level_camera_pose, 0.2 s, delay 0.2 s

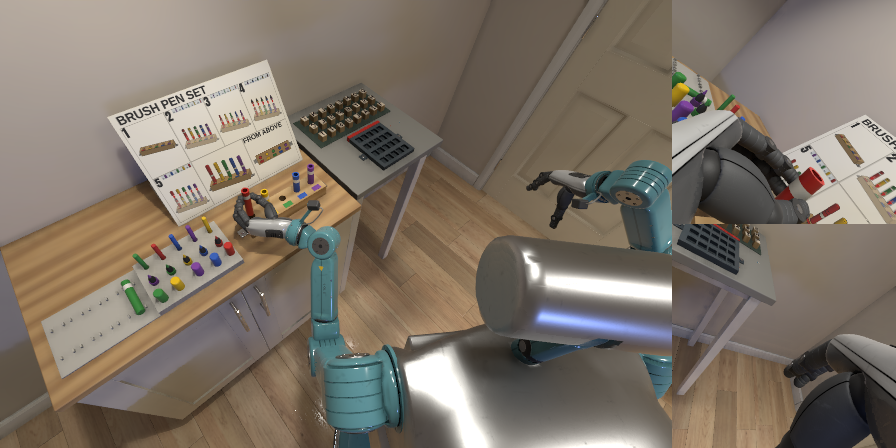R 557 602 492, 0 100 0, -10 0 99, 96, tips 15 -12 123, 21 106 124, 4 106 125. L -183 626 493, -54 1 84, 84 1 54, 13, tips 15 -33 124, 21 -60 125, 4 -61 125. Base. Camera 742, 5 82 56, 100 -6 0
R639651373500600500490500599096t500500500i500500500m500500500 L454656373446501584584501554013t500500500i500500500m500500500 B500500500

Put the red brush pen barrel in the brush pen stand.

L454658373447502584584499554000t501486495i499509497m500504498
